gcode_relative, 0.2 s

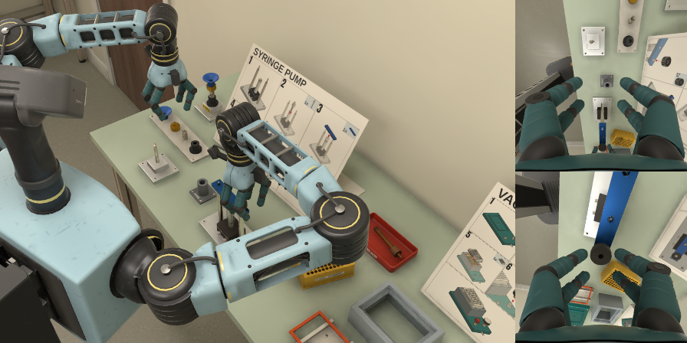R 403 -137 167, -1 -8 -100, 100 -6 -1, 35, tips 19 -25 131, 19 26 131, -19 25 131, -19 -25 131. L 497 149 251, 0 3 -100, 94 -35 -1, 49, tips 19 33 131, 19 -33 131, -19 -33 131, -19 33 131. Base. Camera -255 -612 1069, 59 40 -70, 56 -83 0

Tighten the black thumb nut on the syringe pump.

T1 G91 G1 X7.3 Y3.1 Z-0.5 A0.3 B-0.4 C25.3 S34.9
T2 G91 G1 X0.0 Y0.0 Z0.0 A0.0 B0.0 C0.0 S49.7
